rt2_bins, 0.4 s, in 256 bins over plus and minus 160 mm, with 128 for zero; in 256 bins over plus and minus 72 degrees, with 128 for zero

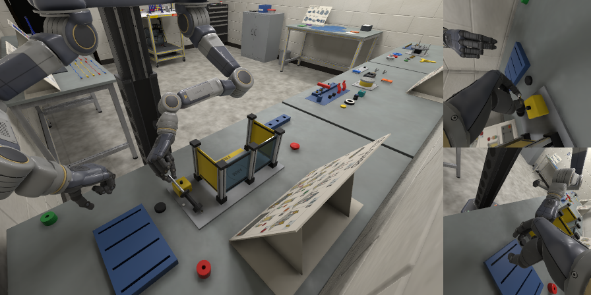R 411 -338 133, 0 1 -100, -50 87 1, 38, tips 15 20 124, 24 74 126, 6 73 125, -10 40 66, -22 39 60. L 419 -140 78, 56 10 -82, -17 99 0, 0, tips 15 -37 124, 16 -56 125, 6 -44 68, -10 -40 61, -21 -39 54. Base. Camera 875 -306 568, -60 50 -63, 64 77 0

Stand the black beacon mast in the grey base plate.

0 128 128 128 128 128 128 153 128 128 128 128 128 128 128 128 128 128 128 128 128 128 128 142 131 150 128 128 128 254 128 128 128 128 128 128 128 127 125 128 127 126 128 127 127 128 128 128
